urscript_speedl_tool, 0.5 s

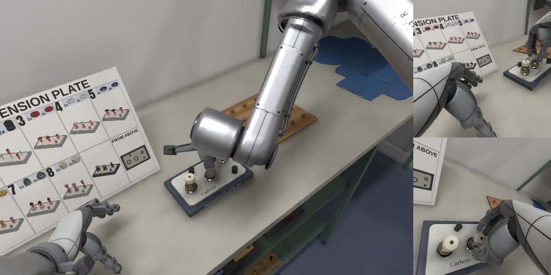R -12 523 463, 0 100 0, 1 0 100, 35, tips 14 25 134, 26 77 135, 7 76 136, -11 44 71. L -207 523 276, 38 89 26, 31 15 -94, 104, tips 9 10 133, 25 -112 135, 6 -113 135, -11 -113 131. Base. Camera 601, -3 68 73, 100 4 0

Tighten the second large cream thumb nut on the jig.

speedl(in_tool([0.001, 0.003, 0.000, 0.00, 0.00, -1.60]), a=5) # right
rq_move(169) # right
set_thumb([0.000, 0.000, 0.000]) # right
set_index([0.000, 0.000, 0.000]) # right
set_middle([0.000, 0.000, 0.000]) # right
set_ring([0.000, 0.000, 0.000]) # right
speedl(in_tool([0.001, 0.000, 0.000, 0.00, 0.00, 0.00]), a=5) # left
rq_move(0) # left
set_thumb([0.000, 0.000, 0.000]) # left
set_index([0.000, 0.000, 0.000]) # left
set_middle([0.000, 0.000, 0.000]) # left
set_ring([0.000, 0.000, 0.000]) # left
set_base([0.000, 0.000, 0.000])
